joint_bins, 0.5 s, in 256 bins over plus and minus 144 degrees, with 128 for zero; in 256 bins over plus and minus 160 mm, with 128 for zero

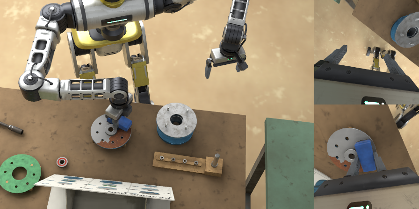R joints 88 28 -87 104 -91 93 33, 410 -68 853, 0 0 -100, -69 73 0, 39. L joints -22 126 31 106 123 -85 30, 390 327 999, 0 0 -100, 0 -100 0, 110. Torso joints 303. Base. Camera 1333 -286 2466, -50 20 -84, 28 96 6

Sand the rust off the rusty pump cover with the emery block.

128 132 128 133 128 128 134 67 128 128 128 128 128 128 128 255 128 128 128 128
